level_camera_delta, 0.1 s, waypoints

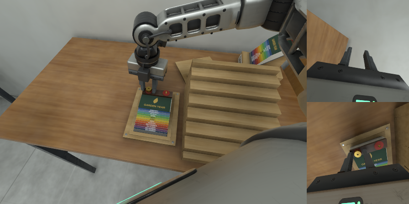R -17 383 331, 0 100 0, 95 0 -30, 31. L -461 253 306, -24 23 94, -5 -97 22, 36. Base. Head -23 55. Camera 447, 0 82 57, 100 0 0

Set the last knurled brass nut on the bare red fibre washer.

R501486502 L501500500 B500500500 E500496
